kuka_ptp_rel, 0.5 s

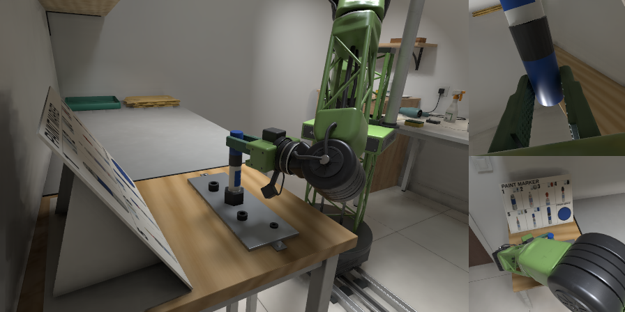R joints -18 58 83 -71 105 -37, 923 56 963, -10 -99 1, 99 -10 0, 29. Torso joints 580. Base. Camera 1392 436 1139, -73 -59 -34, -63 77 3

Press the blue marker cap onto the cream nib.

PTP_REL {A1 0.05, A2 -0.78, A3 0.01, A4 -0.23, A5 0.22, A6 -0.73}
GRIP(19.9)
